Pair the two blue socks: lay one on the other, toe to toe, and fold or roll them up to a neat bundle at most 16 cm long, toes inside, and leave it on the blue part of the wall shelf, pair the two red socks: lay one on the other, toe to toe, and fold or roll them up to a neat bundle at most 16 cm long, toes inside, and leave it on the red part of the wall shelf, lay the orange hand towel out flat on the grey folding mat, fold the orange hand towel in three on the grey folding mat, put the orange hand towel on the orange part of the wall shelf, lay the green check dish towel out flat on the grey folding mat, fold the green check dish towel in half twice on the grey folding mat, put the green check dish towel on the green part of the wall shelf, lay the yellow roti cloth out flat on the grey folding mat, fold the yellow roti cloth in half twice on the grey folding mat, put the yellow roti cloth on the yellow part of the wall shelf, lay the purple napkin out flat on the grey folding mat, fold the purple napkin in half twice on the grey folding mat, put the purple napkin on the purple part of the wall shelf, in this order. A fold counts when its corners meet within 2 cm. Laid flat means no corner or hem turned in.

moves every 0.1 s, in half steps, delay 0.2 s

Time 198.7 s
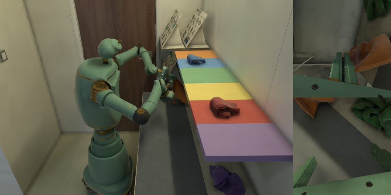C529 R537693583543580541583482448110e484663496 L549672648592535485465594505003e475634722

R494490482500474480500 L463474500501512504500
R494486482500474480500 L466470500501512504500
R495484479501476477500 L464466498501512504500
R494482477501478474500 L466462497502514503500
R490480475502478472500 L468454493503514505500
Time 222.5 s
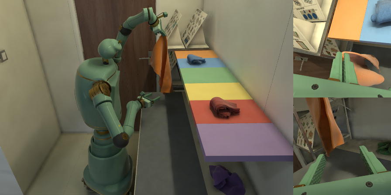C529 R510686599572500570570501428070e457695490 L528585636550570551503557418002e458578658

hold
hold
hold
hold
hold
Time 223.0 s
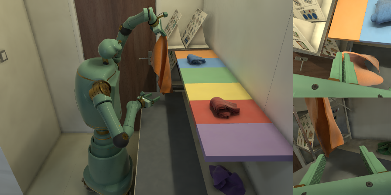C529 R510686599572500570570501428070e457695490 L528585636550570551503557418002e458578658

hold
hold
hold
hold
hold
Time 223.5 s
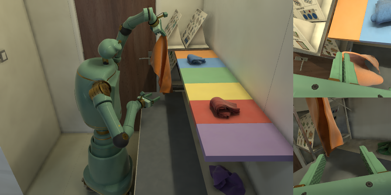C529 R510686599572500570570501428070e457695490 L528585636550570551503557418002e458578658

hold
hold
hold
hold
hold
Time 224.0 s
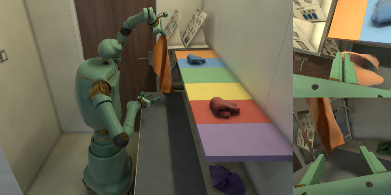C529 R510686599572500570570501428070e457695490 L528585636550570551503557418002e458578658

hold
hold
hold
hold
hold
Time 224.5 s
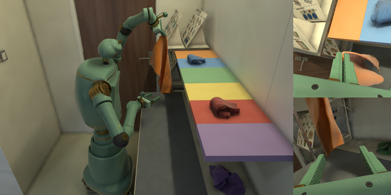C529 R510686599572500570570501428070e457695490 L528585636550570551503557418002e458578658

hold
hold
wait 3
R503500515500502500500
R508500531500504500494
R510502537
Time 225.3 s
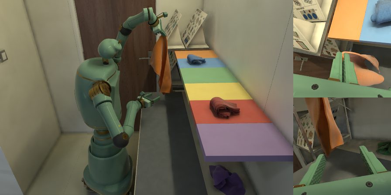C529 R510686600572500569569501428070e458696491 L528585636550570551503557418002e458578658

R508502539498504501500
R507500537
R507500537500504500494
R507500537
R507498534500502500497
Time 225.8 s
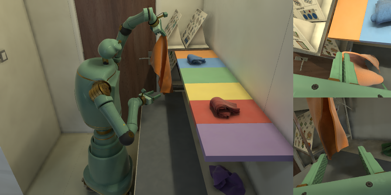C529 R513686612575500566566501425058e465702504 L528585636550570551503557418002e458578658

R505498521500502500500
hold
hold
hold
hold
hold
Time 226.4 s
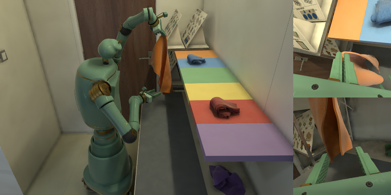C529 R514686615576500566566500424055e467703509 L528585636550570551503557418002e458578658

hold
hold
hold
hold
R507502507
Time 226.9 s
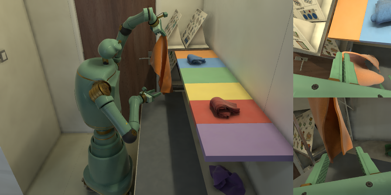C529 R514686615575500566566501425055e467703509 L528585636550570551503557418002e458578658

R518504514500500500494
R520502515
R520500515
R519500516
R519502516500500500494
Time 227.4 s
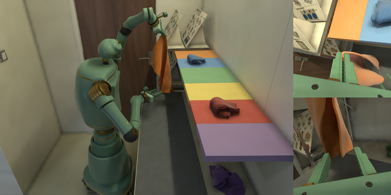C529 R518687618576500566566500424049e470703512 L528585636550570551503557418002e458578658

R520502518
R519502516500500500497
R511500509
hold
hold
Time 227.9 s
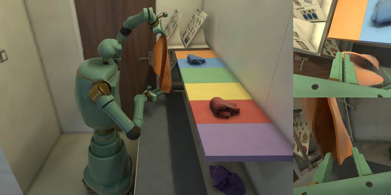C529 R523688623576500566566501424040e473703516 L528585636550570551503557418002e458578658

hold
hold
R500500503500500500494
R503498505
R502498503500500500494
R501500502
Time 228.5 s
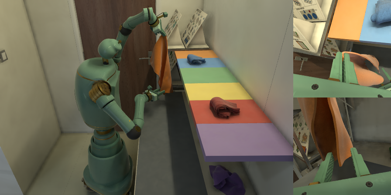C529 R524687623576500566566501424034e473702517 L528585636550570551503557418002e458578658

R500500500500500500494
hold
R498500501500500500494
R498500501
R499500498500500500494
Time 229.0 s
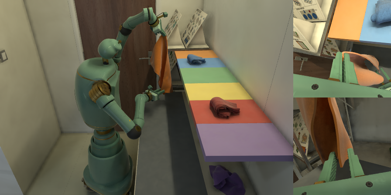C529 R524688624575500566566501425017e474702517 L528585636550570551503557418002e458578658

hold
R498498501500500500496
R498498501
R500500500500500500497
hold
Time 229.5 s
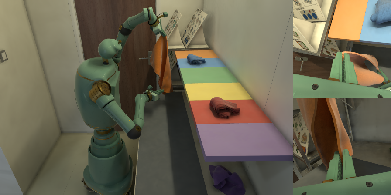C529 R524687624575500566566501425003e474702517 L528585636550570551503557418002e458578658

hold
hold
hold
R498498501500500500504
hold
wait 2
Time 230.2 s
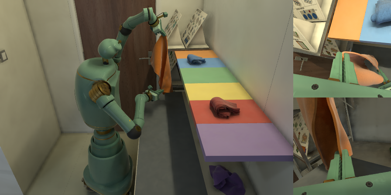C529 R524688624575500566566501425003e474702517 L528585636550570551503557418002e458578658

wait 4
R498494484500494497500e491494474 L488510504494506502500
R497490468501486494500 L480522510491514504500
R492486464501482494500 L476524515490520503500
R492486464501482494500 L480522517490520503500
R492486461501480494500 L484522516490520503500e506514574
R491490460499480496500 L486520515490522503500
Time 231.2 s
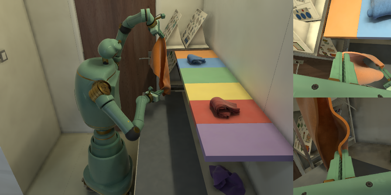C529 R523685617568498573573499432003e471697505 L524590638555573540492552415002e456577673

R489494457496478498500e489446437 L486518518488524504500e520530572
R486494453494478499500e491434435 L484518519488524504500
R487496455494478502500 L485520520488524504500
R487498455492476503500 L485522520487524502500
R485494454489478505500 L486526522487526502500
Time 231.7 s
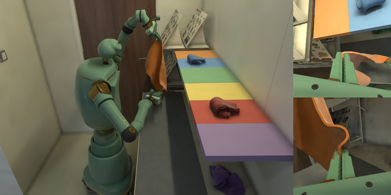C529 R520683604551499586586496449003e467683488 L520596643560578517470542414002e460585693

R483490453489478508500 L486528522488526504500
R482486451487478509500 L486530518486528505500
R483484448485478510500e477430465 L486532515486528505500
R483482448484480512500 L486534515486528505500
R484484450482482513500 L485536513485528503500
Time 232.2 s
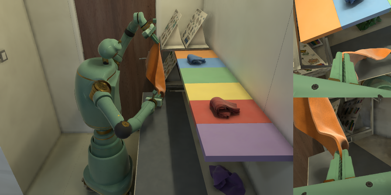C529 R515680590532512594595498468003e461663476 L516605649559580491448530420002e462598711

R485480452482482513500 L485538513485530503500
R485476454481482514500e481466487 L485540513485530503500
R484476457478484514500 L484542512485530503500
R485476459476484515500 L483542510487530502500
R484472460475486513500 L481542508487530502500
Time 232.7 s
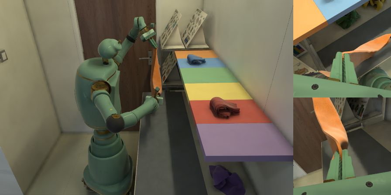C529 R510675577514532593598506483003e455651471 L512616652551578464427518435002e461616725

R482472461474486511500 L483544507486528505500
R486472463471488511500 L486546505486528505500
R489472468470488509500 L487546502487528502500
R489474471469490505500 L487544502487526502500
R489474474471490504500 L486542501488526504500
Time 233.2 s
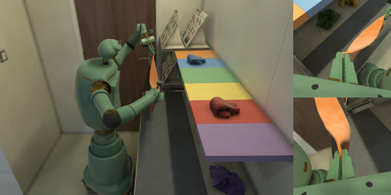C529 R507668566501554584599513491003e454644471 L509628654538574444412510453002e456631734

R489474478470492502500 L486540498490524503500
R492476481468492501500 L487538495490522503500
R491478484470492499500 L488534497490522503500
R490478485472494498500 L489530498490520503500
R491480484472496495500 L489530498491518501500
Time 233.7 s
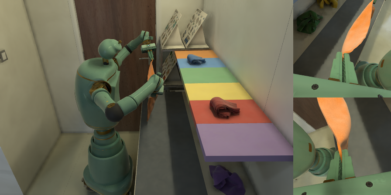C529 R504661559493575565599513495003e458635474 L505639653522567429404504474002e451640737

R490482485474496494500 L489528498493516500500
R491484487475496493500 L490526497494516502500
R492484486477496492500 L492524499494514502500
R492484486477496492500 L492522499494514502500
R491484487478496494500 L492520499494514502500
